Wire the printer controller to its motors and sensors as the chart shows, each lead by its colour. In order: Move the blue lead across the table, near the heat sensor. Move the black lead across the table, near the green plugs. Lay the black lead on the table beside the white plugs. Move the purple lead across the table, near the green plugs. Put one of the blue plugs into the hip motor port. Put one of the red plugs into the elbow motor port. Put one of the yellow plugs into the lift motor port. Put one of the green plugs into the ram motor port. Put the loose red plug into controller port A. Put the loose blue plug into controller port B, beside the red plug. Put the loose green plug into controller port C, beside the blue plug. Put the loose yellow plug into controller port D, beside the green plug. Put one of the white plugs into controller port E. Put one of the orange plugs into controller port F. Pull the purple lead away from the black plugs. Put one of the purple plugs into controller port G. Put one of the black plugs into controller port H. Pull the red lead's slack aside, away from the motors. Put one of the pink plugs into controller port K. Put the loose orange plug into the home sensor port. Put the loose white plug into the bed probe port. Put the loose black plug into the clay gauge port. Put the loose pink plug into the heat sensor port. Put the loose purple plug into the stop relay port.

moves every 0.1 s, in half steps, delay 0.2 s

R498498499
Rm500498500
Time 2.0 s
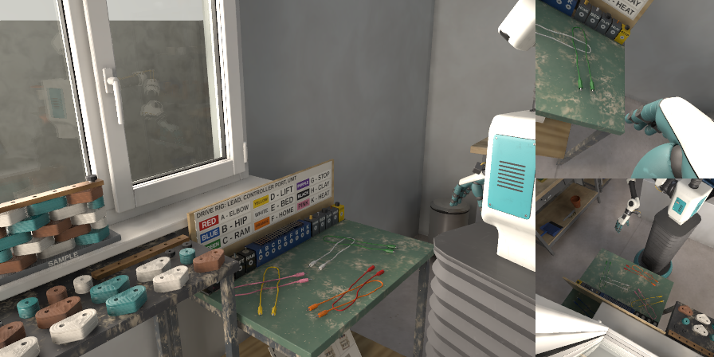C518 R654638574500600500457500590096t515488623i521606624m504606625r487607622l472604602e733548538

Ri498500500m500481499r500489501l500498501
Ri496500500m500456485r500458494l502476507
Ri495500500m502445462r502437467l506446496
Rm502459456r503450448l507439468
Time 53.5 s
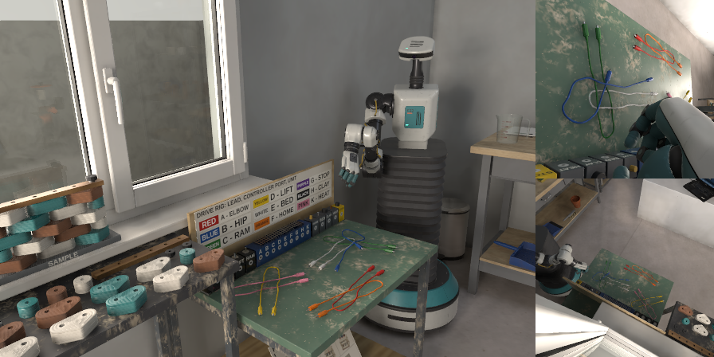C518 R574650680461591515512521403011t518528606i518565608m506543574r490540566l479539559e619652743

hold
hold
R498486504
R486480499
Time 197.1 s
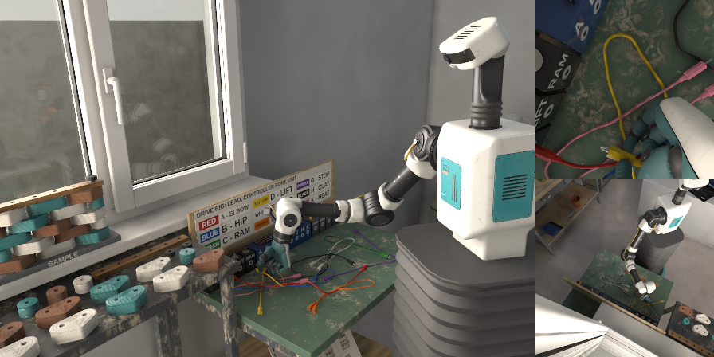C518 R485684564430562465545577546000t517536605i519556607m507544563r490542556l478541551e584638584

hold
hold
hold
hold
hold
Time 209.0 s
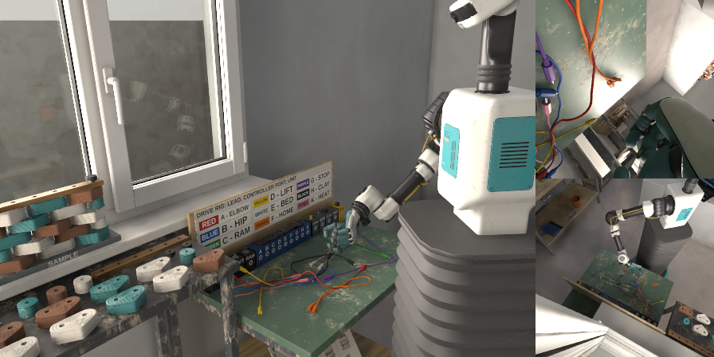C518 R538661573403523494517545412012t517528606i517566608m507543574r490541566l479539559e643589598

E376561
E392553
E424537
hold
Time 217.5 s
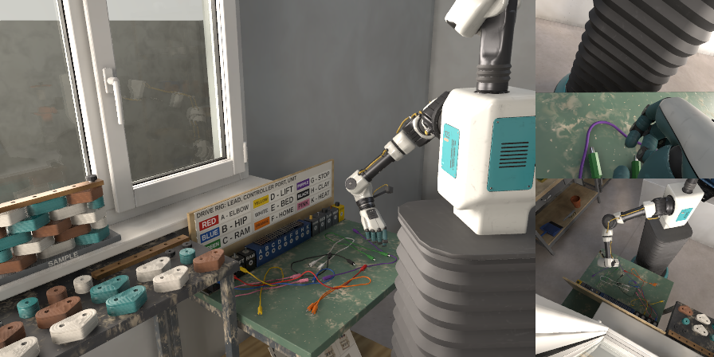C518 R595686613516599499501499400011t517529606i517566608m507543574r490540566l479539560e624578608

R496500512499560492500
R496500512499560492500
R499502509497558493500
R500504507497556493500
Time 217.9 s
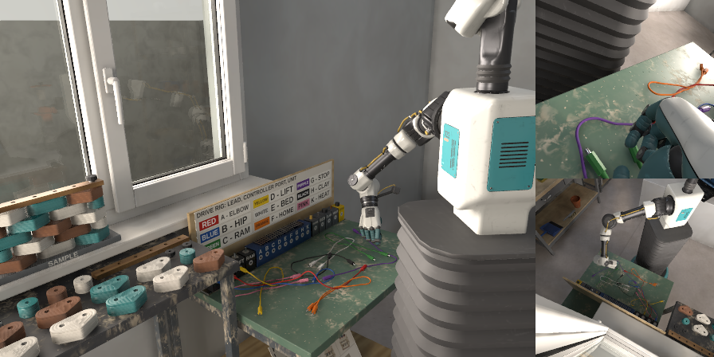C518 R595686615520597491460500408011t517529606i517566608m507543574r490540566l479539560e625577608

R502508504496546495500
R504512501496536495500
R502514497500524497500
R505514493500514500500
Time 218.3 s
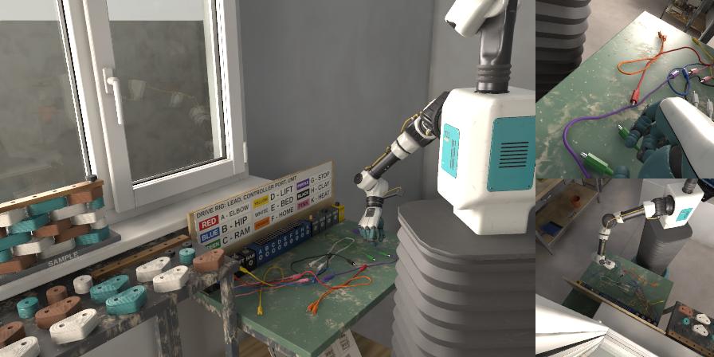C518 R595689616520596482433500426011t517529606i517566608m507543574r490540566l479539560e627579607

R502508494500504500500
hold
hold
hold
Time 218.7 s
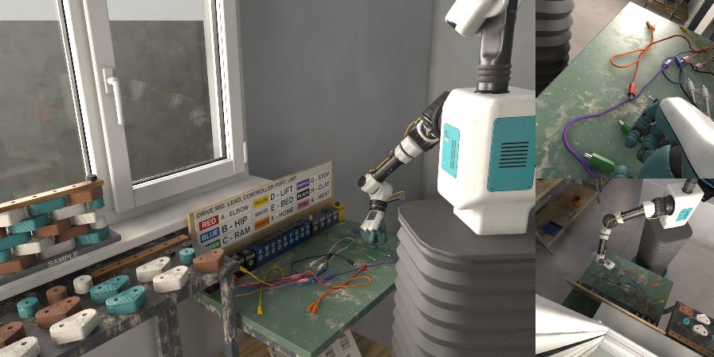C518 R596691616519596480428500430011t517529606i517566608m507543574r490540566l479539560e628582606

hold
R500494497
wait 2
R498494496
hold
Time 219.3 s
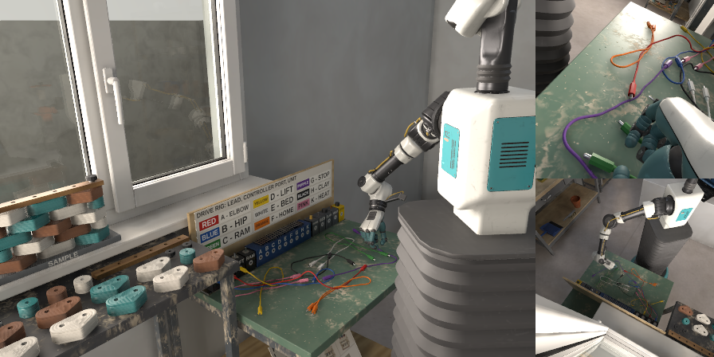C518 R596691616519596480428500430011t517529606i517566608m507543574r490540566l479539560e628582606

hold
R500496497
R502500494
R507510490
R509520487
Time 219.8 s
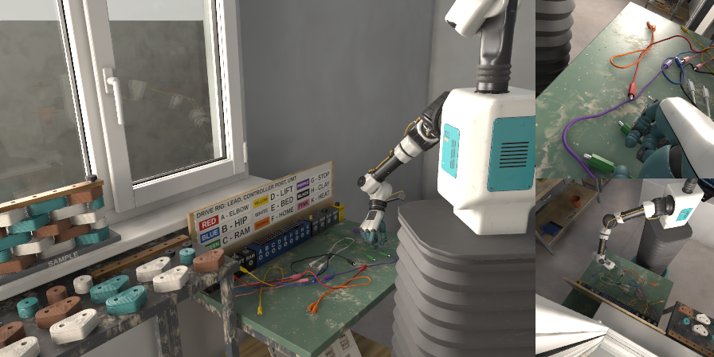C518 R596691616519596480428500430011t517529606i517566608m507543574r490540566l479539560e629581606

R511526488
R507524490
R505520493
R501512496
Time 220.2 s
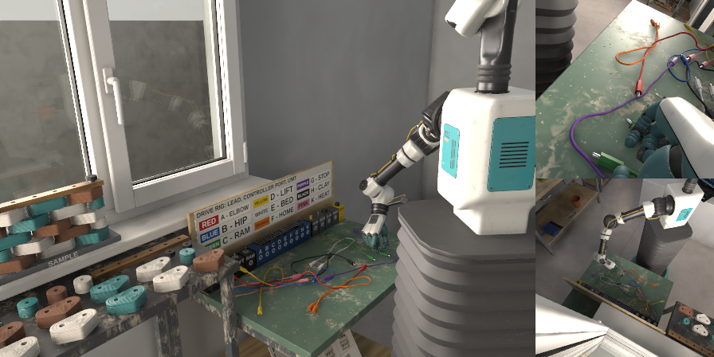C518 R598696614519596480428500430011t517529606i517566608m507543574r490540566l479539560e631587603

R501504496
hold
hold
R503498500t500505500i500495500
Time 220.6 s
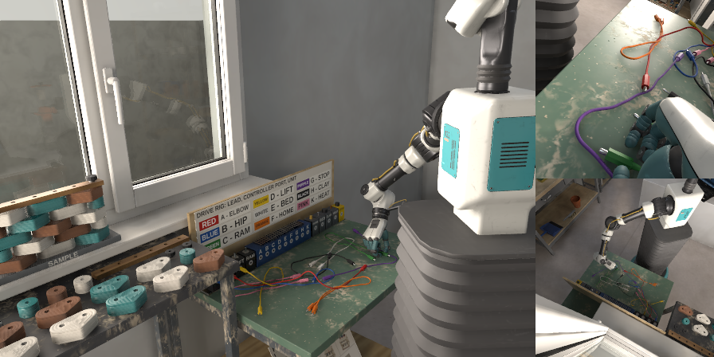C518 R598698614519596480428500430011t517529606i517566608m507543574r490540566l479539560e631590602

R504500501
hold
Ri500495500
R498498496
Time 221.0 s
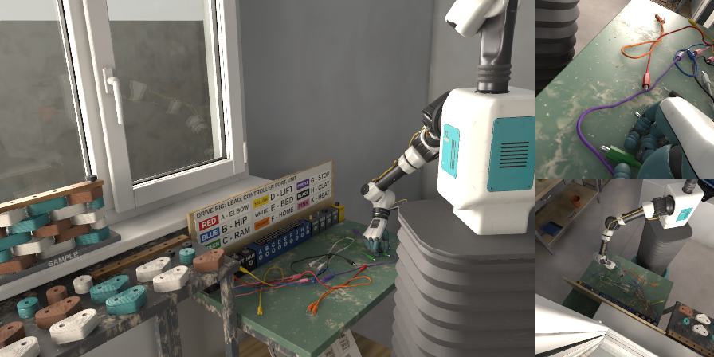C518 R599699614520596481429500430005t517533606i518562608m507543574r490540566l479539560e631590601

Rt500498501i500495500
Rt501502499i501496498
Rt502512494i503488492m500500498r500500498l500500498
Rt503521488i505481486m500500497r500500497l501500497
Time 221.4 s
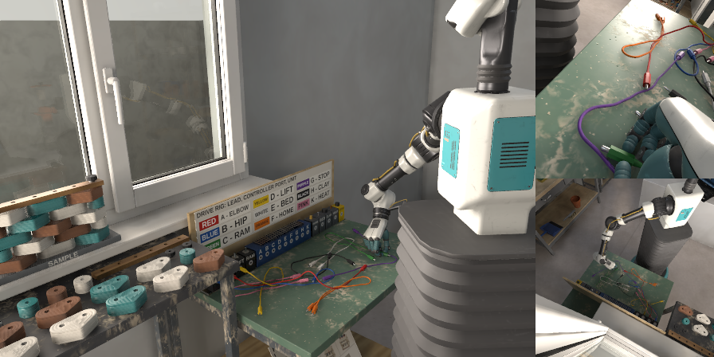C518 R599699614520596480429500430003t517533606i518558608m507543574r490540566l479539560e631590601

Rt503523486i503479485m500500497
Rm500500497r500500497l501501497
Rm500500497r500500497
Rt503523486i505479485m500500497l500500498
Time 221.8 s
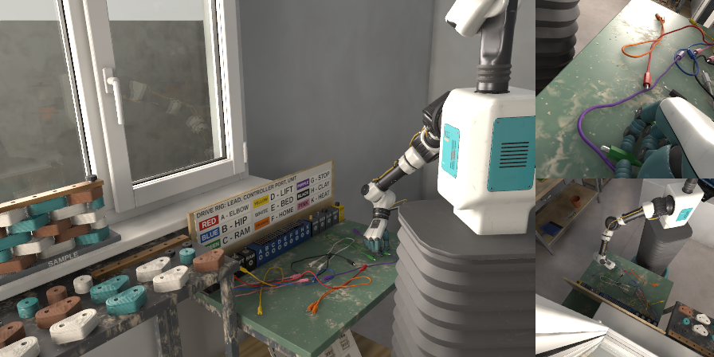C518 R599699614519596480428500430000t518535605i519556607m507543571r490540563l479539557e631591601

R497494498m500500497r500500497l500500498
R496486499
R493474500500502497500i505478484m500500497r500501497l500501498
R479452495494502488500
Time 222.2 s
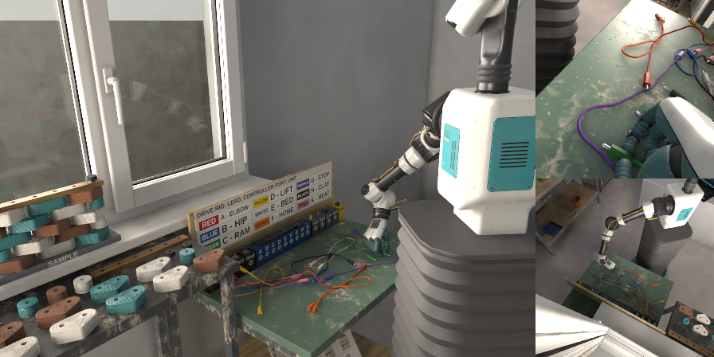C518 R599699614519596480428500430000t517536605i519556608m507543567r490540560l479540554e631590602

R462434488489504480500
R445424484487504469500m500501498r499501498l500501498
R439424479487506462500
R432426479490506459500
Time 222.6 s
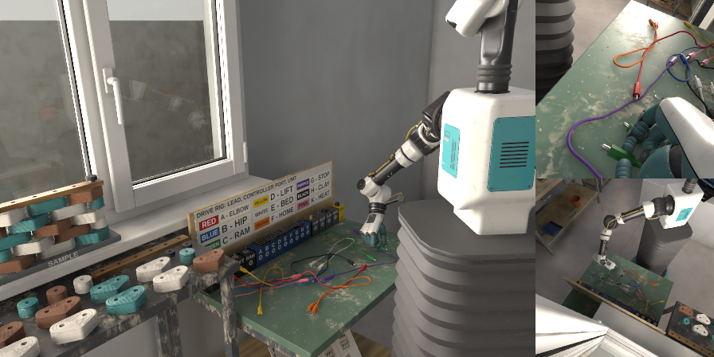C518 R594689613527593475427503432000t517536606i519556608m507543565r490541557l479541552e626581606

R432428479494508459500
R430428475501508460500
R429428472506510460500
R430432471511512464500
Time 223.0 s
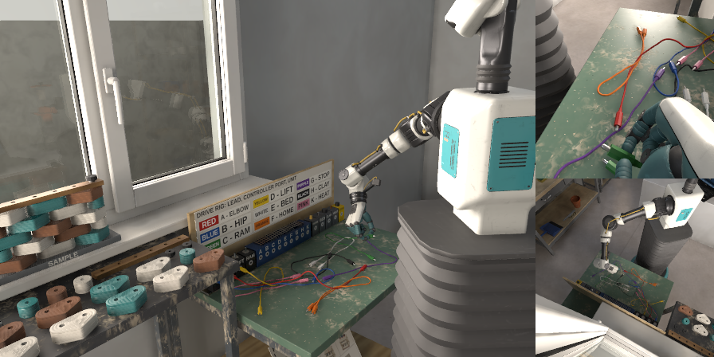C518 R582675609550580468427520434000t517536606i519556608m507544563r490542556l478541551e619577609

R430436471515514469500
R429438470519518472500
R430442468523524474500
R433448470524530476500
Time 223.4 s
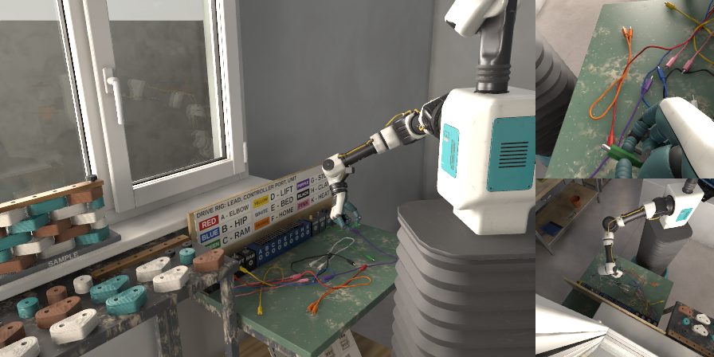C518 R568662604566569470430542442000t517536606i519556608m507544563r490542556l478541551e615577609

R436456470525534478500
R437464471524540480500
R439470472524546483500
R439478475523552484500
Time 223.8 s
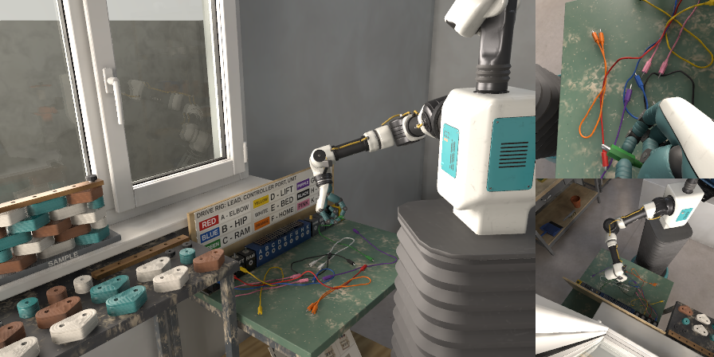C518 R555652598570563467429561466000t517536606i519556608m507544563r490542556l478541551e612581608

R441486473521556488500
R441494473520560489500
R441502473520562492500
R443510473519562494500
